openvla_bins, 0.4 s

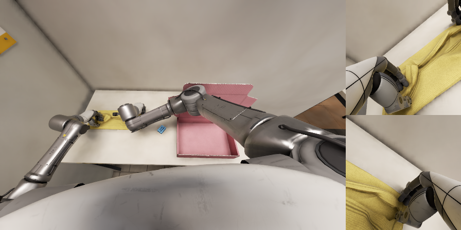R -232 0 810, 0 53 85, 12 -84 52, 22, tips 15 31 134, 25 69 135, 7 69 135, -11 70 131. L -494 48 776, 0 49 87, -9 87 -49, 21, tips 15 -32 134, 25 -69 135, 6 -69 135, -12 -70 131. Base. Camera 723, 0 -51 -86

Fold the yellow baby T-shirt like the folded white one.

128 142 119 114 123 122 53 128 128 128 128 128 128 128 128 128 128 128 128 129 144 118 109 125 126 53 128 128 128 128 128 128 128 128 128 128 128 128 128 128 128
